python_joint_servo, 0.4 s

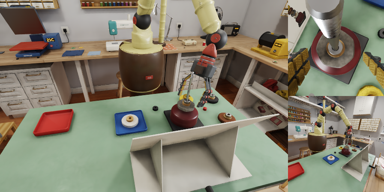R joints -11 28 29 82 -34 43 107, 678 22 128, 13 -36 -92, -94 -34 0, 106. Torso joints 255. Base. Camera 1150 -380 547, -77 28 -57, 33 94 0
arm.servo_j([-0.196, 0.487, 0.499, 1.436, -0.590, 0.746, 1.866])
arm.gripper.move(0.106)
torso.move(0.255)
base.move(0.000, 0.000, 0.000)

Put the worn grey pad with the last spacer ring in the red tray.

arm.servo_j([-0.175, 0.510, 0.512, 1.420, -0.626, 0.724, 1.882])
